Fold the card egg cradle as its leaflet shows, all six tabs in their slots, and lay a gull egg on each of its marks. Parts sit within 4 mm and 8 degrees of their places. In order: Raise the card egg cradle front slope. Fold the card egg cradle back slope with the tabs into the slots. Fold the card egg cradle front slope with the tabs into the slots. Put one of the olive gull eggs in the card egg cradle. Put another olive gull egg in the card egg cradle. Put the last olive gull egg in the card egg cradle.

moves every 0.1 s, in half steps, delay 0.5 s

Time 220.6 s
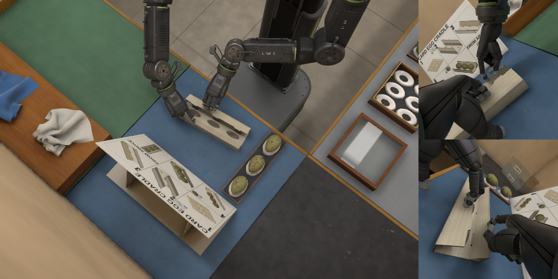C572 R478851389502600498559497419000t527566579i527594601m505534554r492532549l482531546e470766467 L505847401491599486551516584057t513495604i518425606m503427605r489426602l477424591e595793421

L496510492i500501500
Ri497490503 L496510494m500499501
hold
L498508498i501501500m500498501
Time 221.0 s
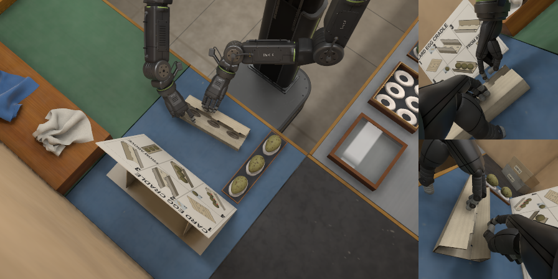C572 R479851389502600498559497420000t527566579i525594601m505534554r492532549l482531546e470766467 L504849399491599486551516584057t513495604i517425605m503427605r489426602l477424591e594792420

Ri497489503 L498508500
L498510500
Ri497489503
hold
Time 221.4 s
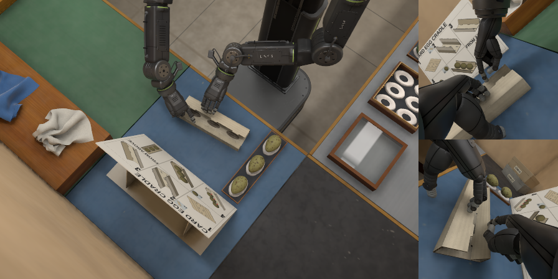C572 R479851389502600498559497420000t527566579i525593602m505534554r492532549l482531546e470766467 L503850398491599486551516584056t513495604i517426605m503427605r489426602l477424591e593792420

hold
hold
Ri497489504
L502502502
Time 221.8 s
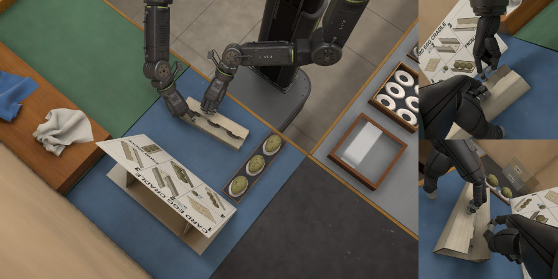C572 R479851389502600498560497420000t527566579i525593602m505534554r492532549l482531546e470766467 L503851398491599486551516584057t513495604i518426605m503426605r489426602l477424591e593792420

L502502502502500498500m501501501
L504504502
Ri496490503 L504504504504500498500
L506504506
L506504506m500503500
L506506506504500498500m500504500
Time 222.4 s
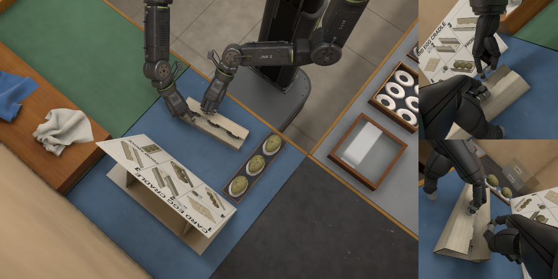C572 R479851389502600498560497420000t527566579i525593602m505534554r492532549l482531546e470766467 L503851398491599486551517584057t513495604i518426605m503425605r489426602l477424591e592792420

L506506506m500505500
Lm500506500
L504506504504500498500
Ri497490502 L504508504m500507499
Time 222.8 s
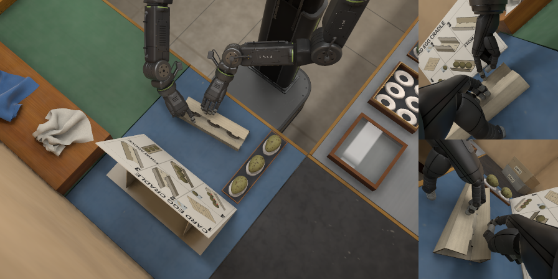C572 R479851389502600498560497420000t527566579i524593602m505534554r492532549l482531546e470766467 L503851399492599487551515584058t513495604i518426605m504423606r489426602l477424591e593792421

L504508504504500498500m500508499
Ri497488502 L504508504i500500501
Lm500508500
hold
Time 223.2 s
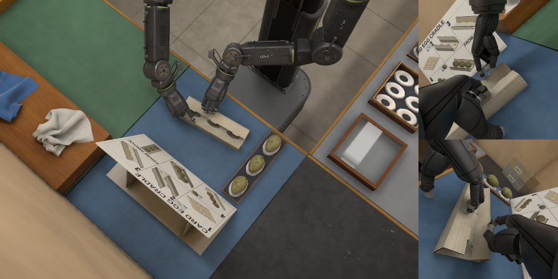C572 R479851389502600498560497420000t527566579i524593602m505534554r492532549l482531546e470766467 L504851399492599488551515585058t513495604i518426605m504423606r489426602l477424591e593792421

hold
Ri496487504 Lm499508500
Li499500500
Ri496486504 Lm499508500
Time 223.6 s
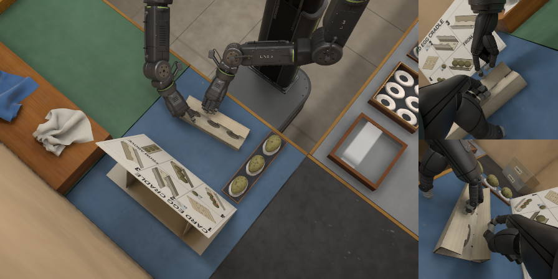C572 R479851389502600498560497420000t527566579i524593601m505534554r492532549l482531546e470766467 L504851399493599488552514585057t513495604i518426605m504425605r489426602l477424591e593793421

Ri496487504 Lm500508500
Li500500499m500508500
hold
hold
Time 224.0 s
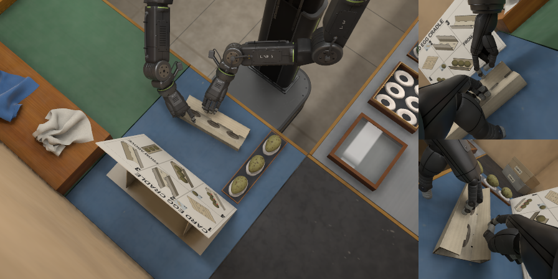C572 R479851389502600498560497420000t527566579i524593601m505534554r492532549l482531546e470766467 L504851399493599488552514585057t513495604i518426606m504425605r489426602l477424591e593793421

Ri497487504
hold
L504508504504500498500
L504510504
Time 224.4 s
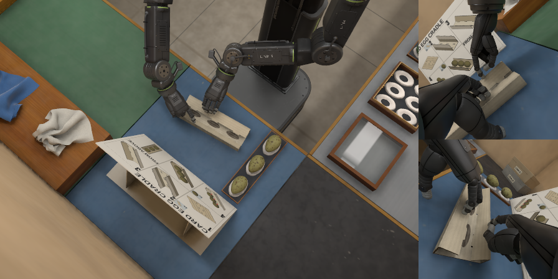C572 R479851389502600498560497420000t527566579i524593601m505534554r492532549l482531546e470766467 L504851400493599488552514585056t513495604i517427605m503426605r489426602l477424591e593793421

Ri496487504 L506510504506500496500
L506510504
L504510504506500496500
L504510502506500496500m500506500
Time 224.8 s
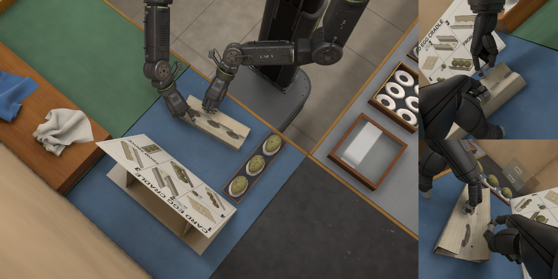C572 R479851389502600498560497420000t527566579i524593602m505534554r492532549l482531546e470766467 L504851400493599488552514585056t513495604i517427605m503427605r489426602l477424591e593793421

L502510502506498496500
L502510502506498496500
L504510504506498496500
L504510504506500496500
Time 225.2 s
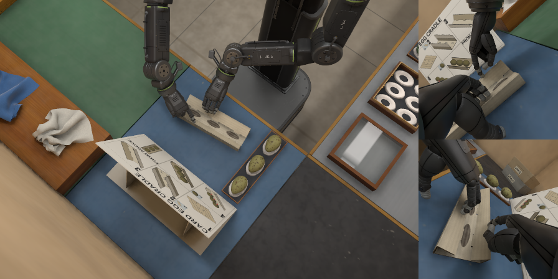C572 R479851389502600498560497420000t527566579i524593602m505534554r492532549l482531546e470766467 L504852400494599490552512585056t513495604i517426605m503427605r489426602l477424591e593793421

Ri497487504 L504510502506500496500m500505500
L504510502506500496500
L504510502506500496500m500504501
hold
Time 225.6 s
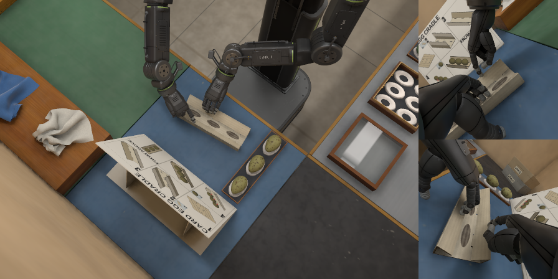C572 R479851389502600498560497420000t527566579i524592602m505534554r492532549l482531546e470766467 L504853400495600492552510585056t513495604i517426605m503427605r489426602l477424591e593792421

hold
Li501500501m500504501
Ri497487503
hold
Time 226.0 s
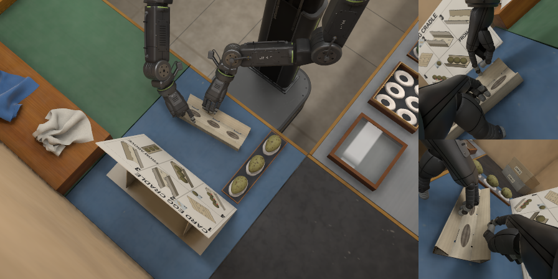C572 R479851389502600498560497420000t527566579i524592602m505534554r492532549l482531546e470766467 L505853401496600494552507585056t513495604i517426605m503428605r489426602l477424591e592792421

Lm500504500
Li500501500
Lm500503500
hold
Ri496488503 Lt500497500
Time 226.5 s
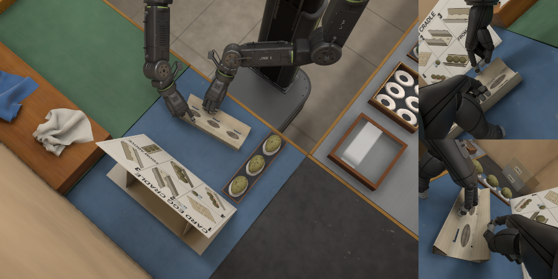C572 R479851389502600498560497420000t527566579i524592602m505534554r492532549l482531546e470766467 L505853401497600494552506585056t513495604i518426606m503427606r489426602l477424591e592792421

Lt502484500
Lt502477501
Lt504470496
Lt504471493
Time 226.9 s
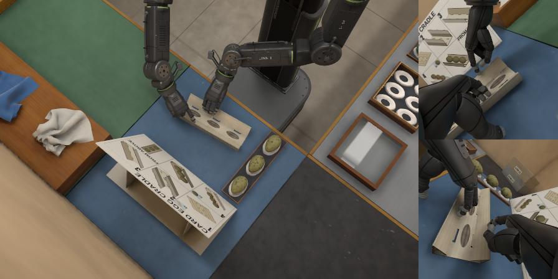C572 R479851389502600498560497420000t527566579i524592602m505534554r492532549l482531546e470766467 L505853401497600495552506585056t513495604i518426606m503427605r489426602l477424591e592792421

Lt503478493
hold
hold
Ri497487503
hold
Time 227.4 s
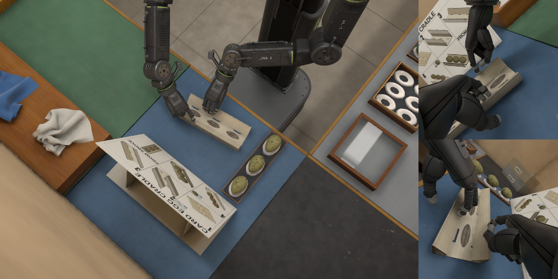C572 R479851389502600498560497420000t527566579i524592602m505534554r492532549l482531546e470766467 L505853401497600495552506585029t516469603i518426606m503427605r489426602l477424591e592792421

hold
L504506500
hold
L502506498
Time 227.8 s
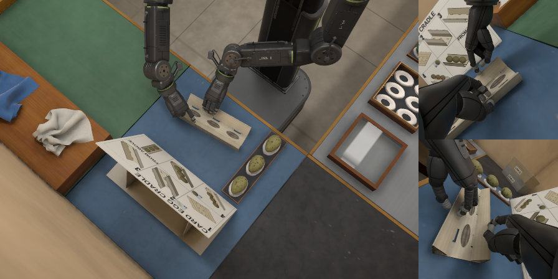C572 R479851389502600498560497420000t527566579i524592602m505534554r492532549l482531546e470766467 L505853401497600495552506585013t518452598i518426606m503427605r489426602l477424591e592792421

L500508498
hold
L500506498
L500506496t499498498
Ri497486504 L498506496
L498506496t498496496
L498506496t499494494
Ri497487504 L498506496t499492493
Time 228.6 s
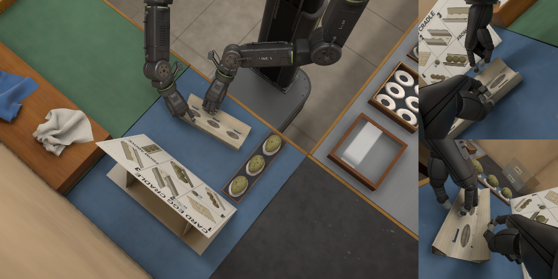C572 R479851389502600498560497420000t527566579i524592602m505534554r492532549l482531546e470766467 L505854400497600495552506585013t518452598i518426606m503427605r489426602l477424591e592792421

L500506496
L500504494
L500504494t497502504
Lt497503506
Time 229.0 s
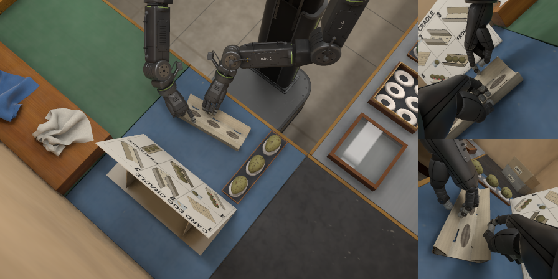C572 R479851389502600498560497420000t527566579i524592602m505534554r492532549l482531546e470766467 L504854400497600495552506585012t517452596i518426606m503427605r489426602l477424591e592792421

L500506494
Lt498500503e498498492
Lt500496499
Lt502493495
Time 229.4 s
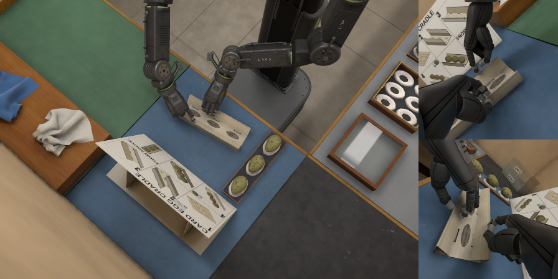C572 R479851389502600498560497420000t527566579i524593602m505534554r492532549l482531546e470766467 L504854400497600495552506585012t516450595i518426606m503427605r489426602l477424591e591792420

hold
Lt502498495
Ri497486503 Lt501500496
Lt501501496
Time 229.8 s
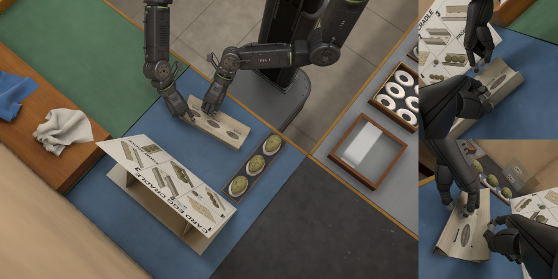C572 R479851389502600498560497420000t527566579i524592602m505534554r492532549l482531546e470766467 L504855399497600495552506585014t513454602i518427606m503429605r489426602l477424591e591792420

Lt501498496
L500502498t502493495
L498502498t503488494
L498500498
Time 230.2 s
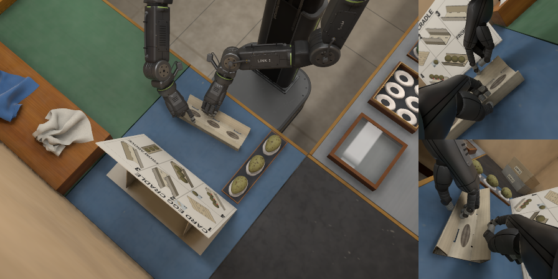C572 R479851389502600498560497420000t527566579i524592602m505534554r492532549l482531546e470766467 L504855399497600495552506585014t514454599i518426606m503428605r489426602l477424591e591792419

L496500496t500497502
L494502494t500497502
L494502492t501495502
Lt502492499
Lt503489495
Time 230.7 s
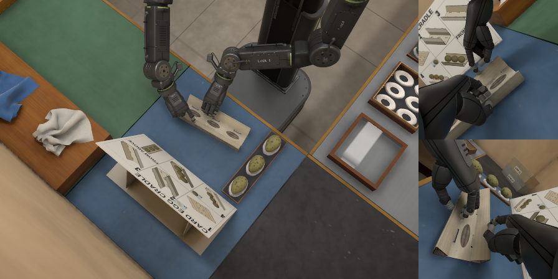C572 R479851389502600498560497420000t527566579i524592602m505534554r492532549l482531546e470766467 L504855399497600495552506585013t515453596i518426606m503428605r489426602l477424591e591792419

Lt502492494
hold
Ri499487504
L498500496
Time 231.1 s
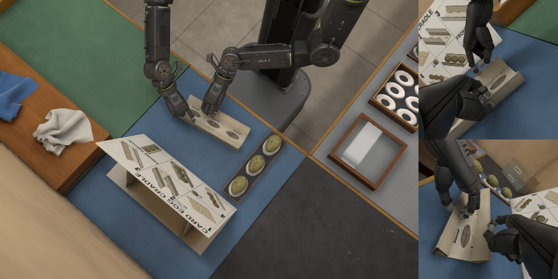C572 R479851389502600498560497420000t527566579i524592602m505534554r492532549l482531546e470766467 L504855399497600495552506585014t515455601i518427606m503429605r489426602l477424591e590792419

Ri499487504
hold
hold
Ri499486504 Lt500498499m500501500
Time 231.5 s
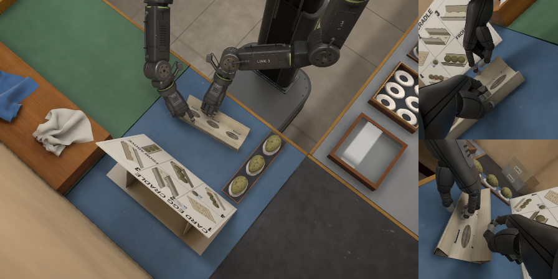C572 R479851389502600498559497420000t527566579i523592602m505534554r492532549l482531546e470766467 L503855398497600495552505585014t515454600i518427606m503429605r489426602l477424591e590792419

Lt500499500m500499500
Ri500487503 Lt500501500i500499500r500499500l500499500
Lt500501500i500498500m500498500r500498500l500498499
Lt500502499i500497500m500497500r500497500l500497499
Lt500502500i500496500m500496500r500496500l500496499
Lt499518502i500491500m500492500r500492500l500493497
Lt498536503i500491500m500488500r500490500l500493497
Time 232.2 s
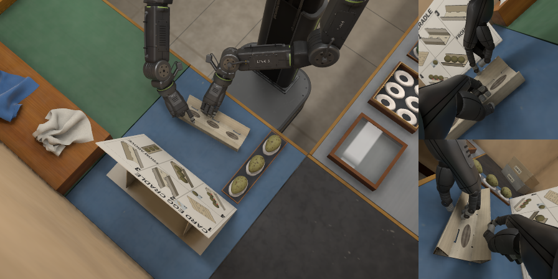C572 R479851389502600498559497419000t527566579i524592602m505534554r492532549l482531546e470766467 L503855398497600495552505585016t515456601i518427606m503428605r489426602l477424591e590792419

Lt498535503i500492499m500490500r500490500l500493497
Lt499524501i500495499m500495500r500495500l499494497
Li500498499m500501499r501500500l499498499
Li500501500m500503500r500503500
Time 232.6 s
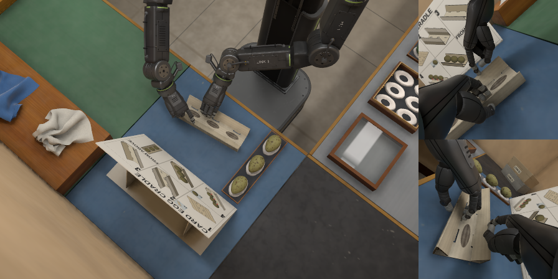C572 R479851389502600498559497419000t527566579i524592602m505534554r492532549l482531546e470766467 L503855398497600495552505585027t515462601i518420606m503423605r489420602l477421590e590792419

Li500502500m500504500r500504500l500502501
Lt500501500i500501499m500504500r500504500l500503501
Li500500499m500505500r500504500l500503502
Li500501499m500505500r500504500l500503502
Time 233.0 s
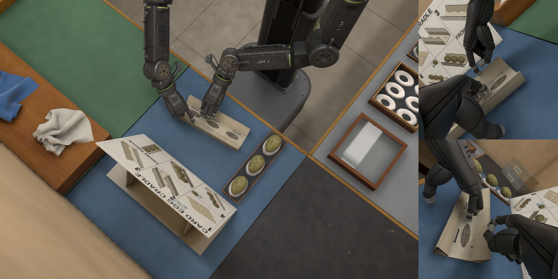C572 R479851389502600498559497419000t527566579i524592602m505534554r492532549l482531546e470766467 L503855398497600495552505585069t513495604i518413605m503414605r489411602l477414587e590792419

Li500499498r500505500
Li500501498r500505500l501504502
hold
Li500503499
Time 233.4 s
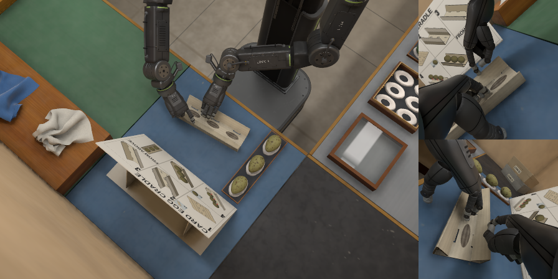C572 R479851389502600498559497419000t527566579i524592602m505534554r492532549l482531546e470766467 L503855398497600495552505585066t513497604i518419607m503419605r489416602l476417588e590792419

Li500502500
hold
L500498500
L500496500
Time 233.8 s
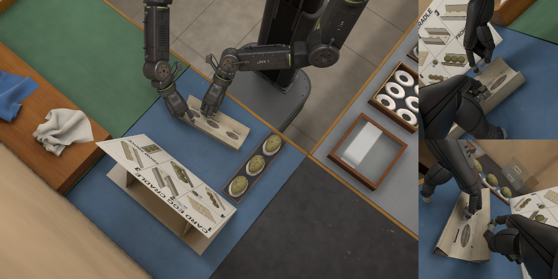C572 R479851389502600498559497419000t527566579i524592602m505534554r492532549l482531546e470766467 L503855398497600495552505585063t513498604i518422605m503423605r490423602l477421590e590792419

L500492500
L500490500
L500490500
L502490500
Ri499487504 L502490500
L502490500
L500490500
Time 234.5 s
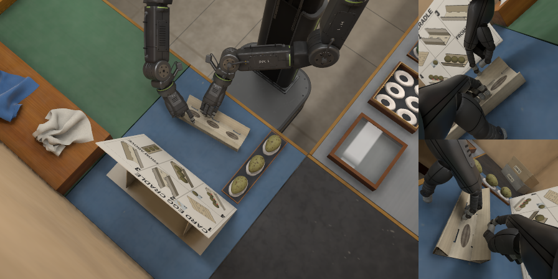C572 R479851389502600498559497419000t527566579i524592602m505534554r492532549l482531546e470766467 L503854398497600495552505585062t513498604i518424605m503423605r490423602l477422590e590792419

L500494500
Ri500487504
hold
hold
